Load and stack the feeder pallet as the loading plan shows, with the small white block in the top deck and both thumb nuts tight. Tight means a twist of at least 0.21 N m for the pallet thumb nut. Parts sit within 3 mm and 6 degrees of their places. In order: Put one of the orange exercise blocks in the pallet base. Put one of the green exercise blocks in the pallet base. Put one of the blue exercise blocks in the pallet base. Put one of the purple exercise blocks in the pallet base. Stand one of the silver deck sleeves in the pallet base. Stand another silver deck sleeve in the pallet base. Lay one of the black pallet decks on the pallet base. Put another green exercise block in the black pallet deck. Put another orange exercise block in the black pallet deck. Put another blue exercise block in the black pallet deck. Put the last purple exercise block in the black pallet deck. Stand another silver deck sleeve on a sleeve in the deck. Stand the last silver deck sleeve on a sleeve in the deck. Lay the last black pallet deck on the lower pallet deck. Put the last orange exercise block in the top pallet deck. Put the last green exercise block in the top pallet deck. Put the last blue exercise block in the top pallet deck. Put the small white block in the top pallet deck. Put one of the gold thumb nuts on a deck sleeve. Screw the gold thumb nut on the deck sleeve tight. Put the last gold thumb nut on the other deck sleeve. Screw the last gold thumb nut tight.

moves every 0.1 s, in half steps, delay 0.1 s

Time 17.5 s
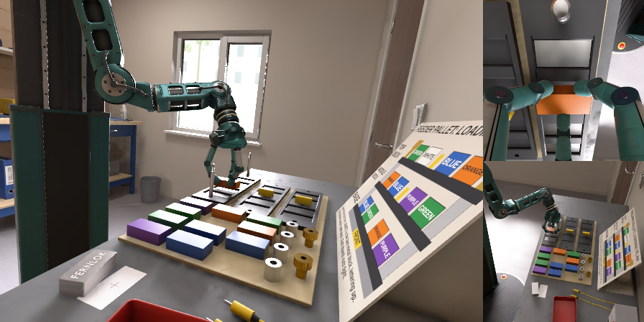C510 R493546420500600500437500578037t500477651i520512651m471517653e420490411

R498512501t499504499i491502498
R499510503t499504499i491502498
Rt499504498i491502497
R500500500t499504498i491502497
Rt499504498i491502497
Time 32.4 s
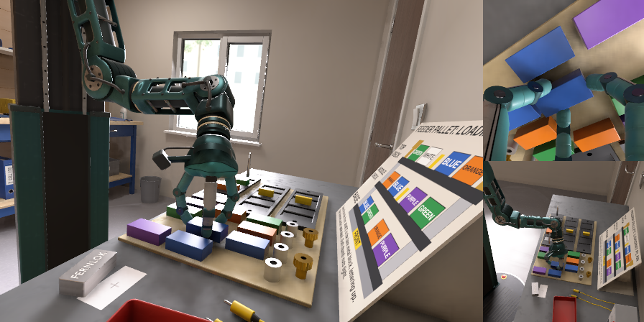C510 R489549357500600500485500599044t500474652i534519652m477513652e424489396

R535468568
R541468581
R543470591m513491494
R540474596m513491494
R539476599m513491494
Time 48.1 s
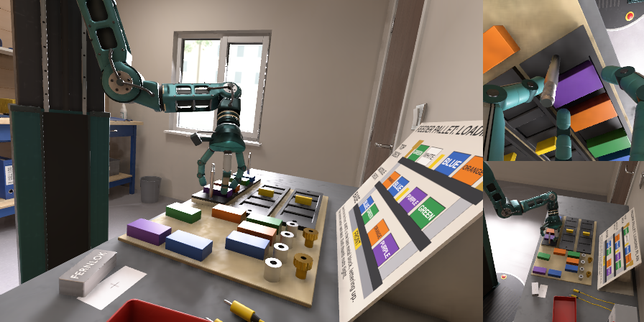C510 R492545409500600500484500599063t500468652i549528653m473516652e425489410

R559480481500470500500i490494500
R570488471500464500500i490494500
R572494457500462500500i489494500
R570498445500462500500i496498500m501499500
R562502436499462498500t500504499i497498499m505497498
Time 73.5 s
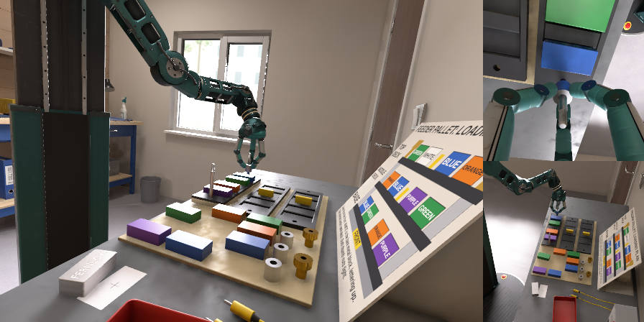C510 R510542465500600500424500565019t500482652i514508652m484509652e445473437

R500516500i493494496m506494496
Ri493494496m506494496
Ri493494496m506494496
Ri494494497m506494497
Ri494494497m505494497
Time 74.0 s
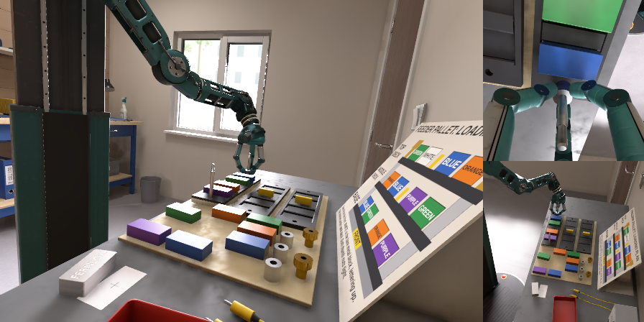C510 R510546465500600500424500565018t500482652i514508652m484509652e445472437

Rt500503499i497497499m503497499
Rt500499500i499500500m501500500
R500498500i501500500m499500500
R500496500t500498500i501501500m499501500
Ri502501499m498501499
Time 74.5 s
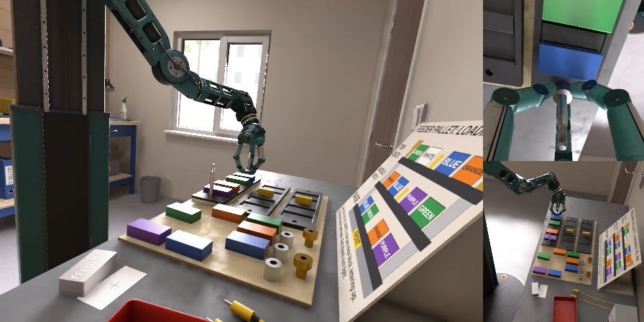C510 R510546465500600500424500565021t500481652i515509653m483510653e445472437

Rt500497499i502501499m498501499
Rt500495500i505503500m496503500
Ri505503500
hold
R500484500
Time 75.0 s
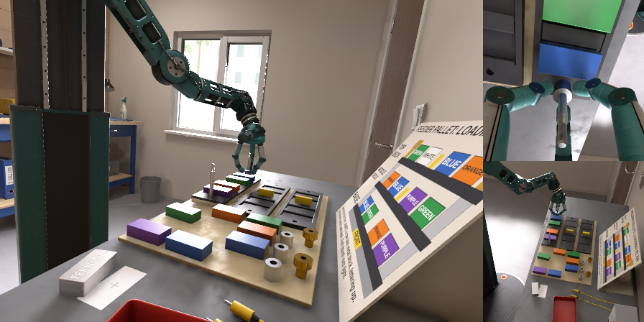C510 R510545465500600500424500565030t500476652i520511652m480512652e445472437

R500458500
R498438501
R498426501500498500500
R501428497
R501442491499496503500
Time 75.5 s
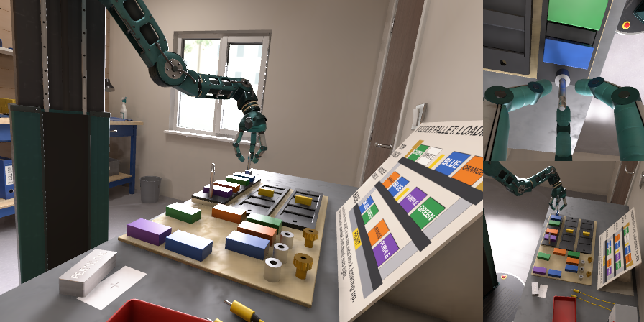C510 R510533465501600501424500565033t500475652i522513652m479512652e443474436

R504460471499496503500
R510476444500496500500
R513492417500496500500
R516502401500496500500
R515510393500496500500
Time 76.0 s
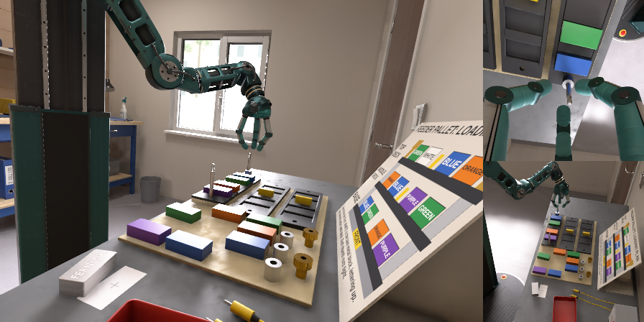C510 R512524453500600500421500562033t500475652i522513652m479512652e443477430

R514514391500496500500
R515518393500496500500
R516520395498496501500
R516520395498496501500
R516522395499496498500
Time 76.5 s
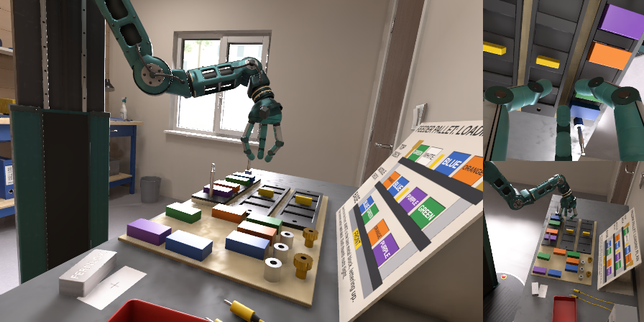C510 R516527424499600500419499559033t500475652i522513652m479512652e440482415

R515524393499496498500
R513524393500496500500
R515524393500496500500
R516524395499496498500
R516524395499496498500
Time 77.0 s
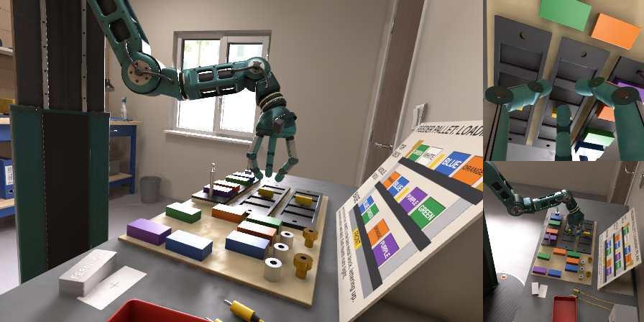C510 R521534395499600501417499556033t500475652i522513652m479512652e441483404

R516524395497496499500
R516524395497496499500
R514524397499496498500
R513522411
R509516431499498498500
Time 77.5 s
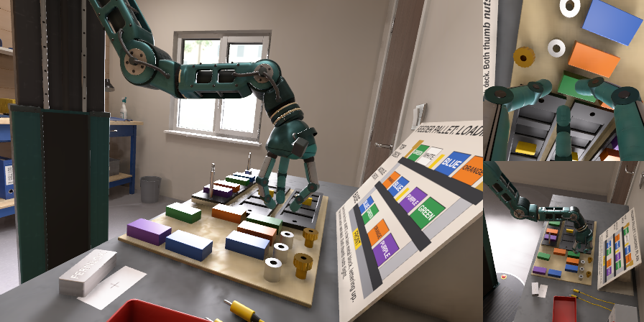C510 R525541367500600501415499552033t500475652i522513652m479512652e447478392

R506508457
hold
R499500498
hold
hold
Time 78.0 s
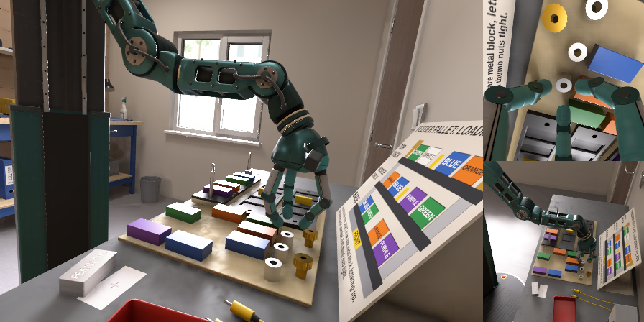C510 R527543356500600500414500551033t500475652i522513652m479512652e450475387

R501514502m501500500
R501528502t500504498i496497498m505497498
R501530502t500502500i499499500m502499500
R500524500t500501500i499499500m501499500
R500518500t500503499i496498498m504498498
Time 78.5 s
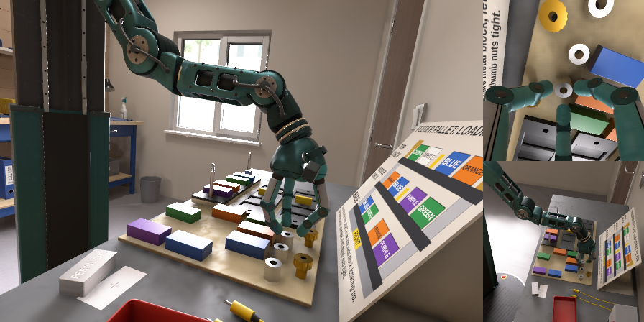C510 R527548357500600500414500551028t500477651i520511651m481511651e451474386

R500514500t500499500i501500500m499500500
Rt500502499i497498499m503498499
Rt500505499i494497498m506497498
Rt500507497i491495496m509495496
Rt500498502i502501502m497502502
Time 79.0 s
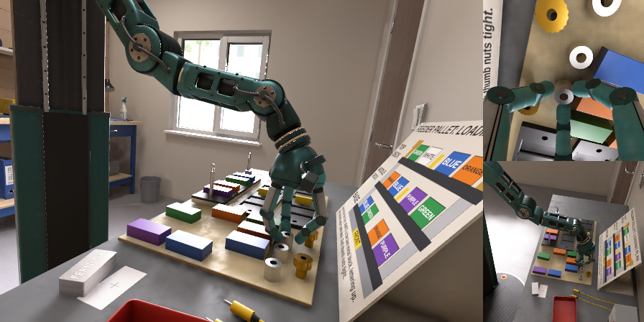C510 R527551357500600500414500551023t500479651i517510651m484509651e452474386

Rt500498501i502501501m499501501
R500502500t500502500i497498500m503498499
R500504500t500499501i502501501m498501501
R500502500t500499501
Rt500498501m496502502
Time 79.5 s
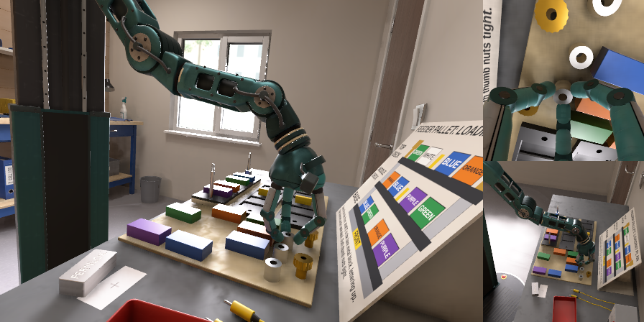C510 R527551357500600500414500551021t500480652i516509651m484509651e452474386

hold
Rm499501500
Rt500503500i499499501m503498500
R500500500500502500500t500505500i497498501m505497500
R500500500500504500500t500505500i496498500
Rt500506500i495497500m505497500
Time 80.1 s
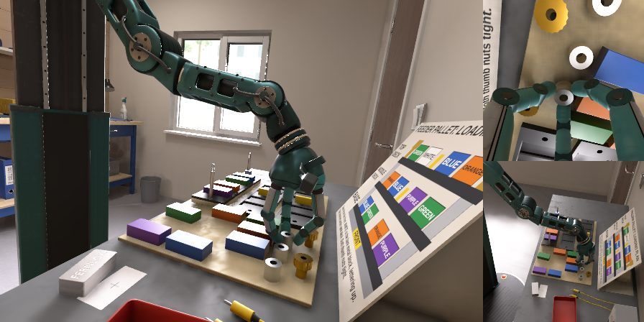C510 R527551357500600500415500552022t500481653i517510653m484509653e452473386

Rt500502499i497498498m504498498
Rt500505497i493496496m508496496
Rt500508495i489493493m512493493
Rt500509495
R500496500
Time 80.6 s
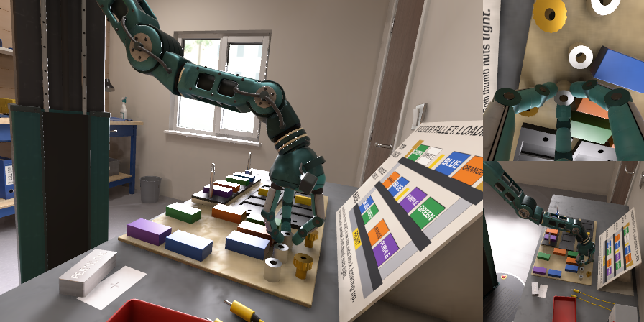C510 R527551357500600500415500553018t500483652i515509652m485509653e452473386

R500476500
R497454503t500508497
R479442524i490494495
R460440548
R443446567501498502500
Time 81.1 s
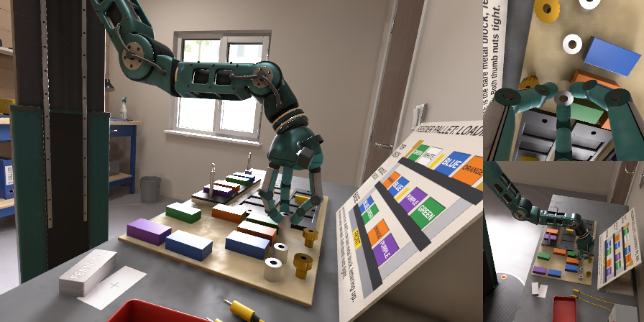C510 R524541360501600500415501553018t500483652i515509652m485509653e447477388

R433452575
R426460577501496502500
R424464574
R422466572501496502500
R422468572
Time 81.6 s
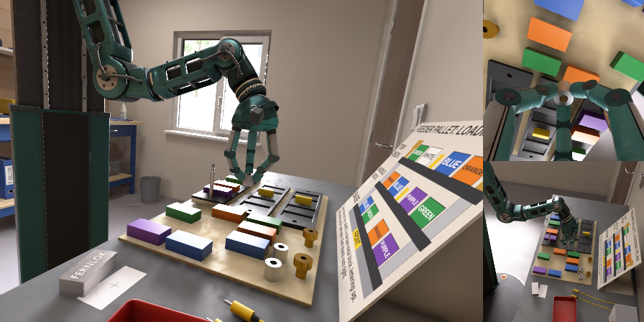C510 R505529380501600500414501551018t500483652i515509652m485509653e428488398

R423470576501498504500
R428474577501498504500
R444486564501496502500
R464496549
R482502526
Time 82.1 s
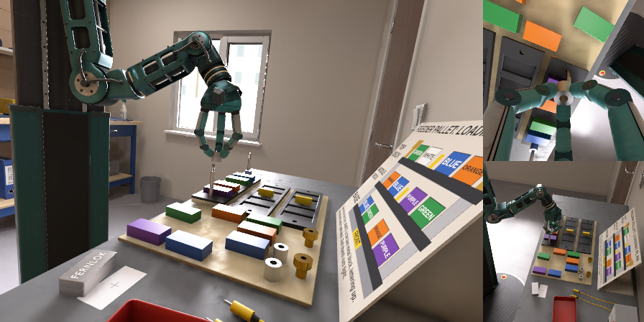C510 R487522398501600499412501548018t500483652i515509652m485509653e412492404

hold
hold
Rm512493493
hold
R501502502
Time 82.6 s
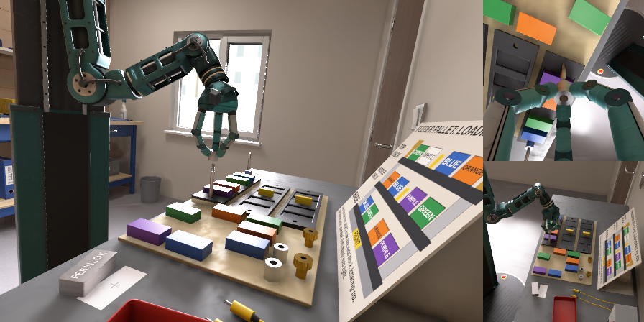C510 R485523400500600500412500548018t500483652i515509652m485509653e410492404

R503506501
R503510501
R502510499
R500508500
R498508501
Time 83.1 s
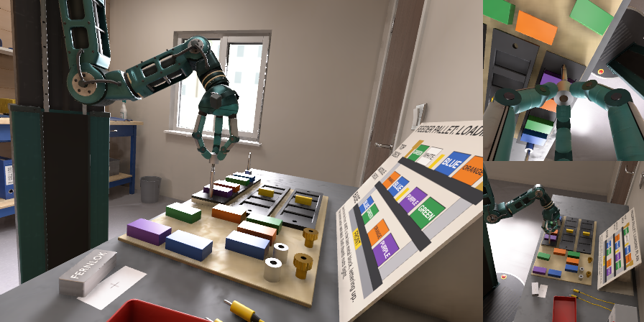C510 R486525400500600500412500548018t500483652i515509652m485509652e410492404

R498508501
R500508500
hold
hold
hold
R500512500
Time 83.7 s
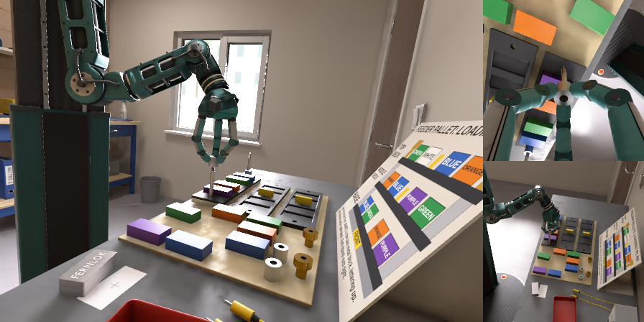C510 R486526400500600500412500548018t500483652i515509652m485509652e409492404

R500524500
R500534500i490495495
R500542500
R500548500
R500548500
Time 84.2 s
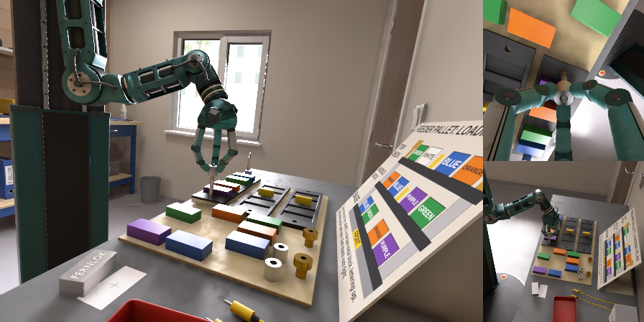C510 R486534400500600500412500548018t500483652i515509652m485509652e407492404

R500546500
R500540500
R500530500
R500520500
R500512500
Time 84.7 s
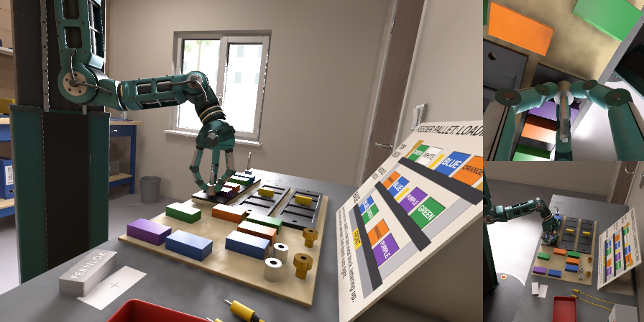C510 R486545400500600500412500548018t500483652i515509652m485509652e405493404

hold
hold
hold
R501498502t500504498i495498498m506496497
Rt500499500i499500500m501500500
R500496500i501500500m499501500
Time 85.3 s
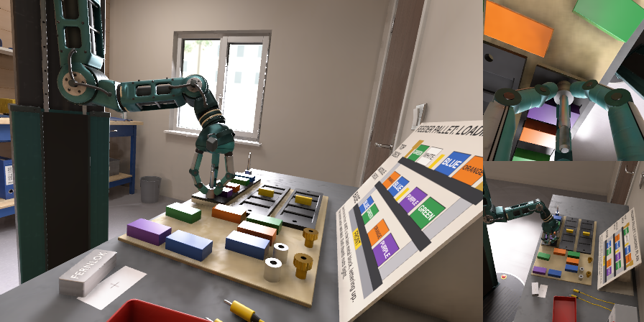C510 R486546400500600500412500548019t500483652i516509652m485509652e405493404

R500496500t500499500i501501500m498501500
Rt500498500i502501500m498501500
Rt500497500i502501500m497502500
Rt500494500i505503500m493504500
Ri504502500m492505500
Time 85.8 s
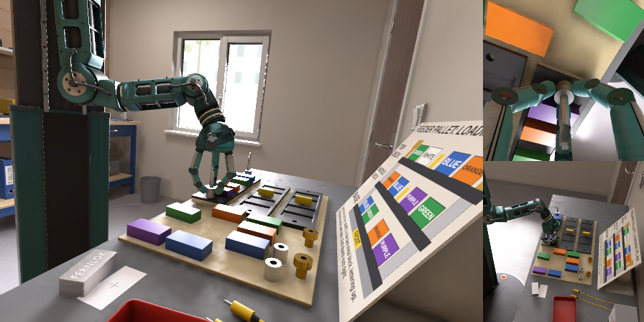C510 R486546400500600500412500548024t500479653i518511653m484509652e405493404

Rm491505501
Rm491505502
Rm491505503
R499482504500502500500m491505503
R499454503500504500500m491505503
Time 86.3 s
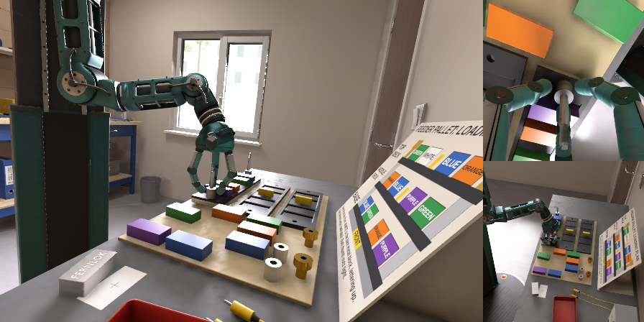C510 R486545400500600500412500548032t500475653i522513653m480511651e405493404

R500432500500506500500m493504502
R500424500500508500500m501500500
R503430501501510502500m504497499
R508444504501512502500m505497499
R524468513501514502500
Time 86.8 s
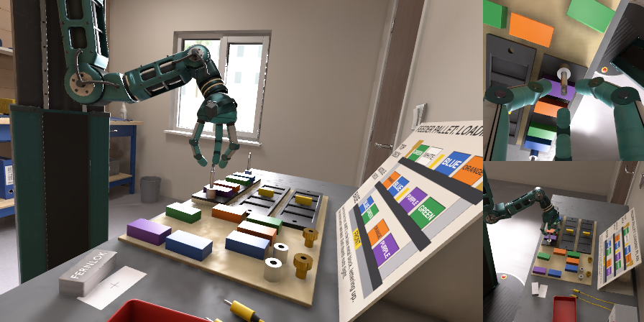C510 R486528400500600500416500555036t500475653i522513653m475514653e408492404

R545492526498516501500m502499500
R564512537498518501500
R575528543500518500500
R579540544500516500500
R581548543500516500500
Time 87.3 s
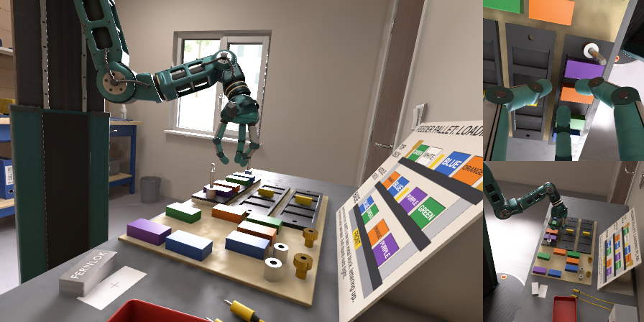C510 R501529409500600500426500567034t500475653i522513653m478513653e424489408

R579548544502514499500
R572546542501514497500
R561540534499512498500
R547532526499510498500
R527520516
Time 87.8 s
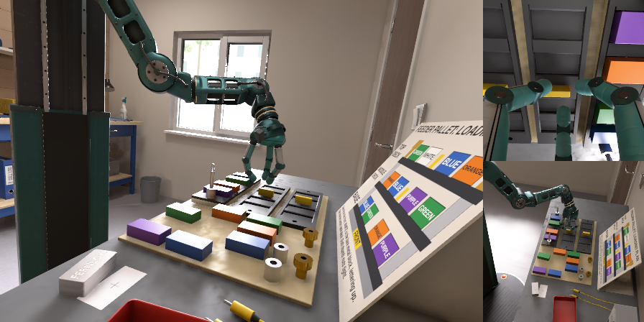C510 R520541420499600500435500576034t500475653i522513653m478513653e444480415

R510508505
hold
hold
R497510499500502500500
R497524499
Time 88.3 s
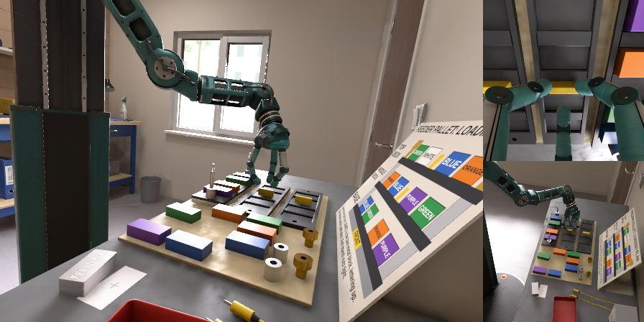C510 R522543421500600500436500577034t500475653i522513653m478513653e448477417

R500528500
R500524500
R500518500
R500512500
R500506500
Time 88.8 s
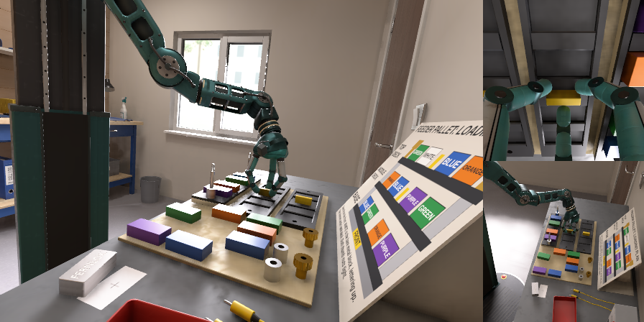C510 R522550421499600500437500578034t500475653i522513653m478513653e450476417

hold
hold
hold
Rt500505500i495497500m505497500
R499502498
Rt500505500m505497500
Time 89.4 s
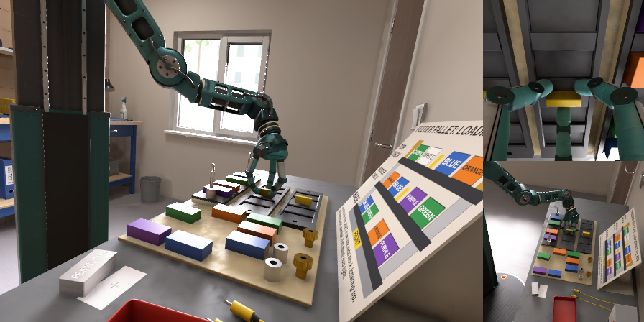C510 R522550421500600500437500578030t500477653i520512653m479512653e450476417

R500500500t500505500i495497500m505497500
Rt500505500i495497500m501500500
Rt500505500i495497500
Rt500505500i495497500
Rt500505500i495497500
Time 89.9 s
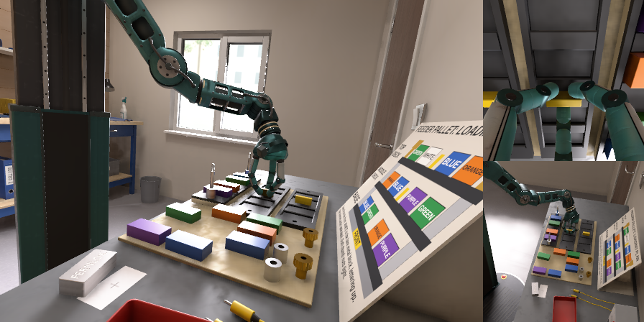C510 R522550421500600500437500578017t500485653i513507653m482510653e450476417

Rt500505500i495497500
Rt500505499i494497499
Rt500500499i494497499
Rt500504498i493496496m508496497
Rt500511494i485492490m518489490
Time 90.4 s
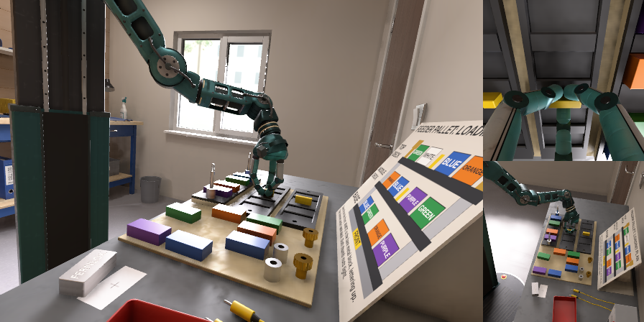C510 R522550421500600500437500578011t500489652i508504653m481511653e450476417

Rt500518490i478487482m525485485
Rt500513493i482490487m521488488
hold
Rt500511494
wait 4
R500496500
hold
hold
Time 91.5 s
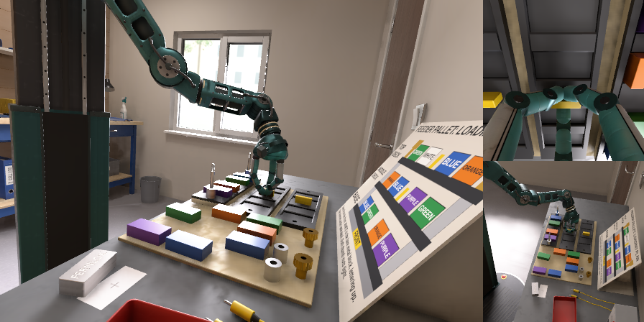C510 R522550421500600500437500578006t500493651i506503652m483510652e450476417

hold
R500474500502500499500
R498448501i483491488m521489488
R487420507t500513493i482490487
R474402516502502499500
R459400523t500515491i480488484m524486485
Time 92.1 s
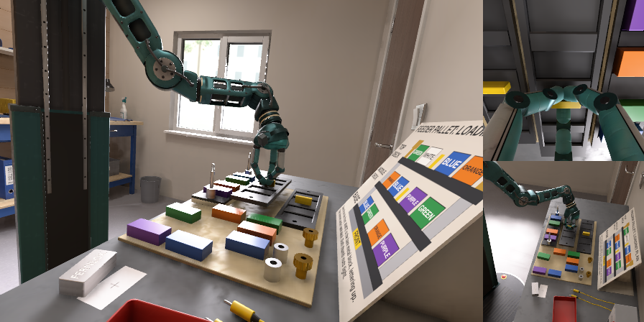C510 R521540422500600501437500578006t500493651i506503652m483510653e447478417

R444408528t500516490i477487482m526485483
R426432531t500517489i476486481m527484482
R415458528501500502500
R423484521
R441500514503498501500
